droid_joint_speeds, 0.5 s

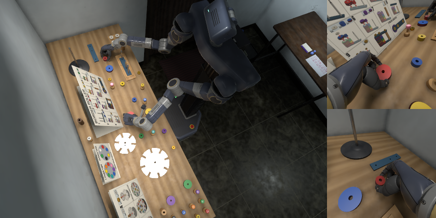R joints 78 26 -51 69 28 -44 26, 500 -515 18, 34 26 -91, 61 -80 0, 16, tips 15 25 124, 15 68 126, 7 44 68, -10 40 61, -21 40 55. L joints -53 48 91 70 -5 -76 -58, 508 0 30, -23 -35 -91, -84 54 0, 32, tips 15 -14 124, 15 -78 125, 6 -45 63, -10 -43 56, -22 -42 51. Torso joints 653. Base. Camera 656 430 1393, -26 -26 -93, -89 44 13

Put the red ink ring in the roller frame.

[0.03, -0.03, 0.01, 0.12, -0.07, -0.08, 0.05, 0.99, 0.000, 0.000, 0.000, 0.000, 0.000, 0.000, 0.000, 0.002, -0.007, -0.002, 0.005, -0.005, -0.001, 0.003, -0.004, 0.00, 0.00, 0.00, 0.00, 0.00, 0.00, 0.00, 0.82, 0.000, 0.000, 0.000, 0.000, 0.000, 0.000, 0.000, 0.000, 0.000, 0.000, 0.000, 0.000, 0.000, 0.000, 0.000, 0.000, 0.000, 0.000, 0.000]
